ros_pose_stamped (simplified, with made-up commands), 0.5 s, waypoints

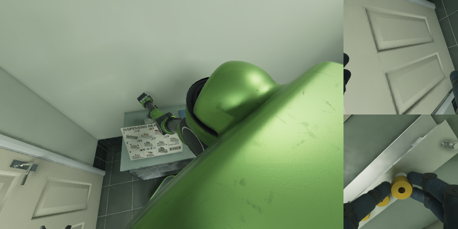R 553 -414 86, 3 2 -100, 96 28 3, 20, tips 0 -20 145, 12 17 147, -12 18 146. L 427 422 151, 68 18 -71, -68 -18 -71, 126, tips 0 75 145, 12 -74 147, -12 -74 147. Base. Head -52 55. Camera 78 -57 960, 35 -45 -82, -79 -61 0
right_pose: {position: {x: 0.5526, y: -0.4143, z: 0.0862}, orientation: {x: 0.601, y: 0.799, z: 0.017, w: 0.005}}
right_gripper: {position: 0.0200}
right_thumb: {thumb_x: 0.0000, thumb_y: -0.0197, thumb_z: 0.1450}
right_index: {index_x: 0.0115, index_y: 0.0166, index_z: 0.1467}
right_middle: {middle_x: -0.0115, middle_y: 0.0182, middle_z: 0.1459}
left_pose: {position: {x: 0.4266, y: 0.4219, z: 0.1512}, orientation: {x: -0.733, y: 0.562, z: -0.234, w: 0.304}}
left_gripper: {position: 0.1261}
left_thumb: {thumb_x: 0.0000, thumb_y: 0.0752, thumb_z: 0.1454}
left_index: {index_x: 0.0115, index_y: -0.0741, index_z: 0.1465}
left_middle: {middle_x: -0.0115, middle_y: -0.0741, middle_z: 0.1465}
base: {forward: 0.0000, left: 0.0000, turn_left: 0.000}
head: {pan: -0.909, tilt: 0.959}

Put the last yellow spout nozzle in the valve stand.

right_pose: {position: {x: 0.5537, y: -0.4135, z: 0.0800}, orientation: {x: 0.601, y: 0.799, z: 0.016, w: 0.005}}
right_gripper: {position: 0.0051}
right_thumb: {thumb_x: 0.0000, thumb_y: -0.0078, thumb_z: 0.1410}
right_index: {index_x: 0.0115, index_y: 0.0056, index_z: 0.1427}
right_middle: {middle_x: -0.0115, middle_y: 0.0092, middle_z: 0.1429}
left_pose: {position: {x: 0.4270, y: 0.4219, z: 0.1510}, orientation: {x: -0.733, y: 0.562, z: -0.233, w: 0.304}}
head: {pan: -0.907, tilt: 0.959}
